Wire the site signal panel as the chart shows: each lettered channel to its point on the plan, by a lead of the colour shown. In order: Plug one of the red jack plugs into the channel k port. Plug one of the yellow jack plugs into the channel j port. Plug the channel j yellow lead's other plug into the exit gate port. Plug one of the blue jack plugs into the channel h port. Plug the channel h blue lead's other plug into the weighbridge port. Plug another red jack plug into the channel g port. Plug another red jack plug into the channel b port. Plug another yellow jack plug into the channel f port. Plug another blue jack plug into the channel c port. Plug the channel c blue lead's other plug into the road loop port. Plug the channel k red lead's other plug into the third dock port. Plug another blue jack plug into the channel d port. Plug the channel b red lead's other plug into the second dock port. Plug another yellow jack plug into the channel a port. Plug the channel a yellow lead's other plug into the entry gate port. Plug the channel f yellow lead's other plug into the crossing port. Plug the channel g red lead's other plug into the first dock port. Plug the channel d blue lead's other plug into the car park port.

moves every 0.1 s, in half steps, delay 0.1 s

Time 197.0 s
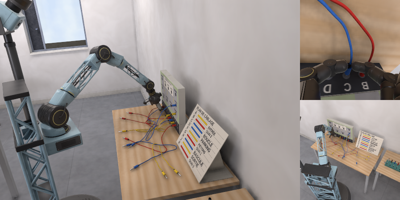C522 R507712722531592525468485594006t500484659i530621661m500513660r470620661e412574655

R500506500t500504496i500498501m500491495r500498502
R503504500t500508494i500493506m500485492r500493506
R508500501t500507496i500492506m500489495
R518500504i500492506m500490495r500492506
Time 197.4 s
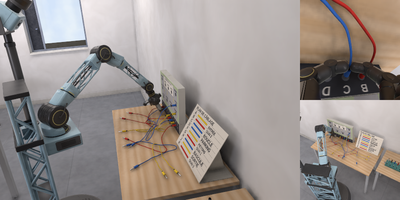C522 R507714722532591527465485593001t500485657i530620661m500510658r470619661e413574654

R525500503t500508496i500492506m500488494r500492506
R531500504t500510495i500492505m500486493r500492506
R532498505t500511494i500492505m500484491r500492505
R529498505t500512493i500492505m500482490r500492505
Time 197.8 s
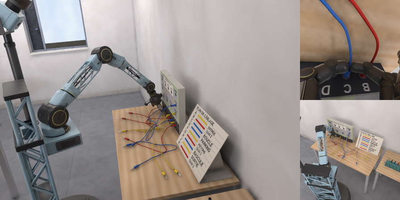C522 R510714723532591527465485593000t500486657i530609668m500509658r470611668e415576654

R527498505t500510494i500497502m500484491r500496502
Rt500505498i500507496m500493497r500507496
R520496502t500498501i500516489m500502501r500516489
R508496501502498499500t500496502i500516489m500506503r500515489
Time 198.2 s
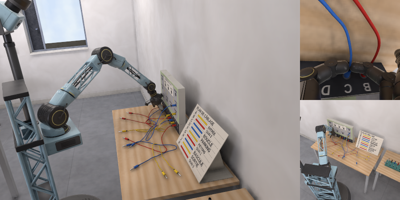C522 R510714723532591527466485593001t500486656i530609669m500510657r470610668e415577654

R504498499t500496502i500512490m500506503r500508493
R503498498t500496502m500505503r500505495
Rm500503501r500505496
R497500502m500502501r500508493
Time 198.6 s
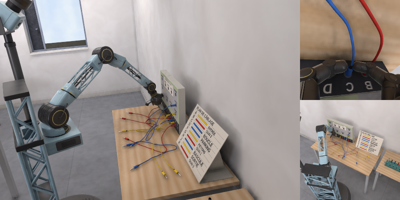C522 R511714722533590527465485593011t500482658i530623658m500516661r470618663e416576653

R497500502t500501500i500501499m500500499
R497498502t500498500m500502499r500504496
R496496501r500501499
R492488496t500497500
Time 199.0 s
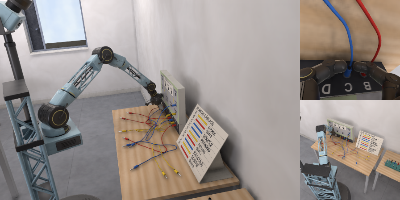C522 R511713723532591527465485592013t500481658i530624657m500518660r470625657e416576653

R487476490500502500500
R478464479498510501500t500499500
R472458464498524504500e440462511
R462456446499540508500e419460520
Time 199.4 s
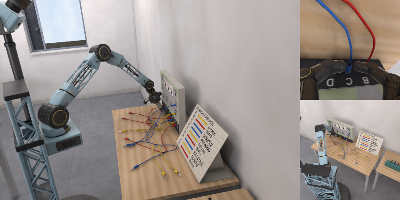C522 R507708720533591526469485594017t500479658i530625657m500519660r470625656e412572652

R455458426499556511500e406462526
R448464414500568513500e403468528
R446470408500572513500e407474527
R445474404501574512500e413478522
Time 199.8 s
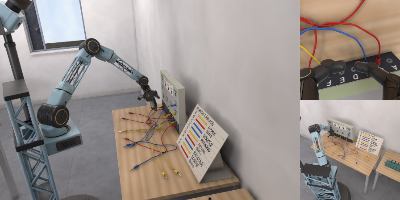C522 R497700705534593514510482598017t500479658i530625657m500519660r470625656e395564656

R443472402503572513500e419478513
R441472402504572512500
R442472403506572511500
R445474404507572509500
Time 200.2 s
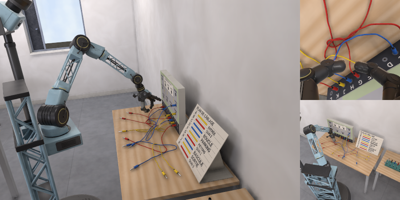C522 R485695685530596502557481580017t500479658i530625657m500519660r470625656e379558658

R448472401507572509500
R449468400509574508500e445478492
R451466399509576505500
R454470396511578504500
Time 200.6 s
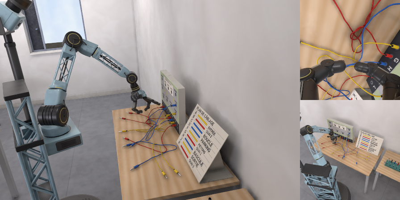C522 R474689665523597496590480540017t500479658i530625657m500519660r470625656e368552655

R459478392512580503500
R462486393511580501500e465492494
R462496390509578498500e468500502
R462508390509576495500e477502506
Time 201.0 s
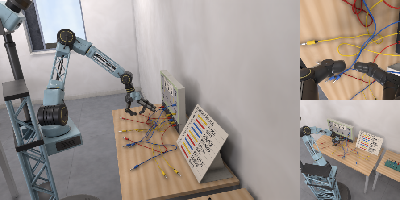C522 R465685644519598493597480484017t500479658i530625657m500519660r470625656e360547651

R465520390509572495500e491504507
R464530393508568494500e500510513
R462540400505564493500
R462544406504558492500
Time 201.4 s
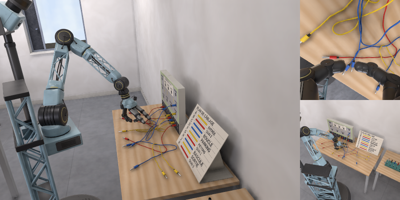C522 R457689622519598490576479438017t500479658i530625657m500519660r470625656e358547652

R466550412502550493500
R473554427502540496500
R480560452500528497500e555516508
R487554474500516497500e549516507
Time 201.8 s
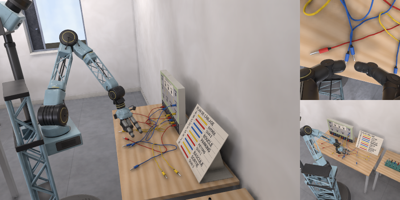C522 R451700606519597486550478416017t500479658i530625657m500519660r470625656e365549652

R495540491e538512506
R499524498e524506501
Re510502500
hold
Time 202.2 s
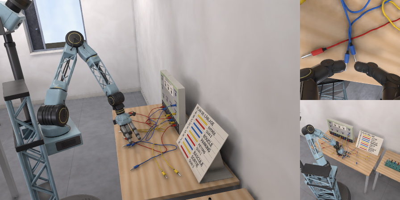C522 R450708604520597485546478414017t500479658i530625657m500519660r470625656e373551653

hold
hold
R499514498500504500500t500499500m500501500
R495528497500508500500
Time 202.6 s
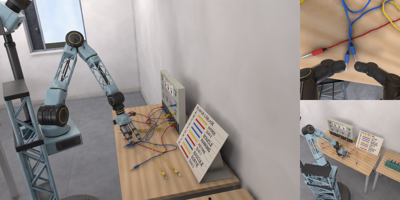C522 R450708604520597485546478414017t500479658i530625657m500519660r470625656e373551653

R493538491500512500500
R491542489500512500500
R494540492
R500534497
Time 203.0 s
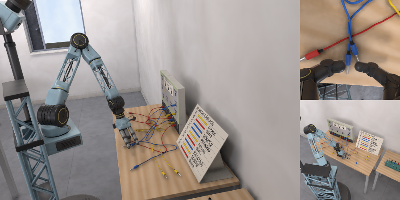C522 R448716602518597484539477411018t500478658i530625657m500520660r470625656e380555655

R508522501
R514512505
R516506508
R513504507
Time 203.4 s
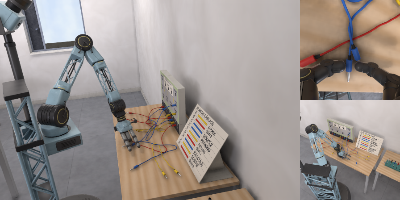C522 R450720602518597484539477411018t500478658i530625657m500520660r470625656e386558655

hold
R506502501
Rt500499500
Rt500502500m500498500
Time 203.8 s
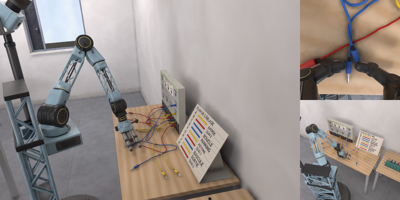C522 R451720603518597484540478411018t500478658i530625657m500520660r470625656e386558656

Rt500505500m500495500
hold
R500502500t500504500m500495500
Rt500503500m500495500
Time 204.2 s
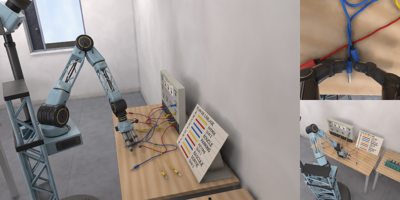C522 R452720603518597484539478411010t500482658i530625657m500516660r470625656e387559656

Rt500503500m500495500
Rt500499500m500499500
Rt500502498i500498503m500496497r500497502
R499500498i500496504r500496503
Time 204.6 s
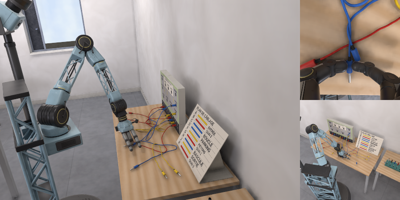C522 R452720603519597484539478411007t500483658i530625657m500513660r470625657e386559656

R493496498t500504498i500495504m500495498r500494505
R488492494i500494505r500495504e487494500
R480484490i500494505m500494497r500495504
R473480488t500505498i500494504m500493497r500494504
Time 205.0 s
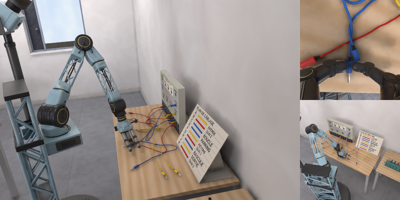C522 R450719602519597484540478411006t500483658i530619662m500513660r470619662e385558656

R472474487i500495504m500492496r500495504
R476470489t500506497i500496503m500491496r500495504
R478464492i500497502m500490495r500496503
R481464492t500507496i500496502r500496503
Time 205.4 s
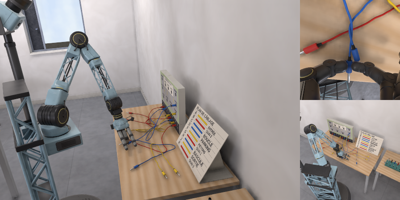C522 R444714600519597484540478411006t500483658i530613666m500513660r470613666e380552652

R488476494t500508496i500496502m500489494r500496502
hold
Ri500497502m500487493r500497502
Rt500509495i500497502m500486492r500498502
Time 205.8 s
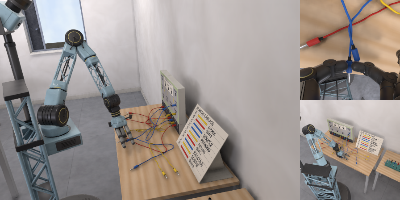C522 R442709599519597484539478411006t500483658i530609669m500513660r470608669e374549650

Ri500497502r500497502
R501498502t500510494i500497502m500485491r500496502
R505490503500494503500
R512478506501486504500t500511493i500497502m500483490r500497501
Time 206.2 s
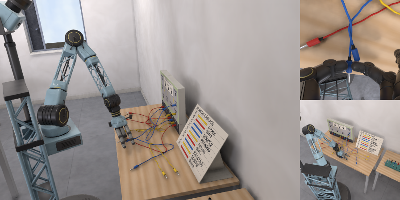C522 R443709599518597484540478411006t500483658i530605671m500513660r470604671e374549650

R525460509501474507500i500497502r500497501
R535444513500464510500t500512493i500496502m500482489r500497502e479482483
R542432518500454513500e477480480
R543426522498448514500t500513492i500496502m500481488r500497502e479476473
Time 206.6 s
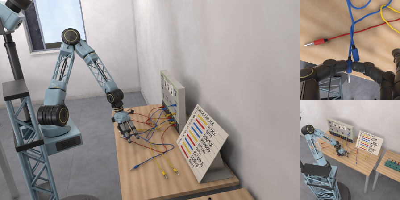C522 R448700602516598488558481421006t500483658i530601673m500513660r470601673e370546648

R538420526497444512500e473470465
R530418532496440508500t500514491i500497502m500479487r500496502e464466457
R515418539495436507500i500497501
R504418540495432507500
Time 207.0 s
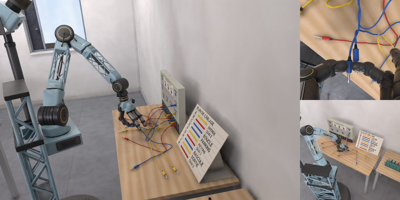C522 R455684608513599491586485452006t500483658i530598675m500513660r470598675e364540641

R500418546494430505500i500498501r500498501
R503418549495432504500
R501424547495436504500e463468437
R504434540494444502500e472474445
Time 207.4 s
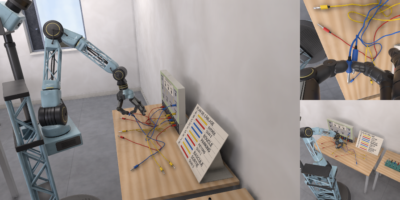C522 R456667617513599494599487499006t500483658i530596676m500513660r470596676e354531627

R505450532496458501500e482482458
R503466523497472502500
R501482512498486501500
hold
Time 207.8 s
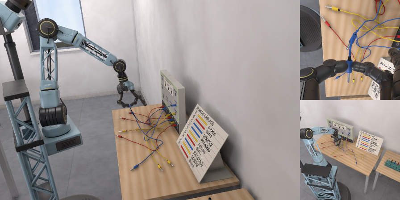C522 R456657623514599494596488526006t500483658i530595676m500513660r470596676e349527617

hold
hold
hold
hold
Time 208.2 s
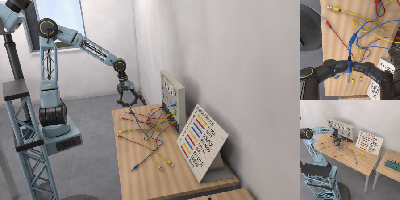C522 R456657623514599495596488527006t500483658i530595676m500513660r470596676e349527617

hold
hold
hold
R509504508500492500500
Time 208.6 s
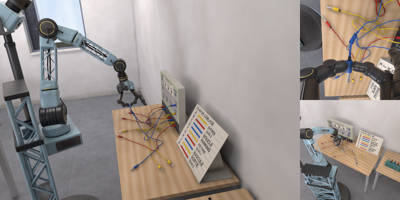C522 R456657623514599495596488527006t500483658i530595676m500513660r470596676e349527617

R519510518500484500500
R534518534500472500500e531516537
R546526545499462498500e536528566
R554532556497454500500e542538579
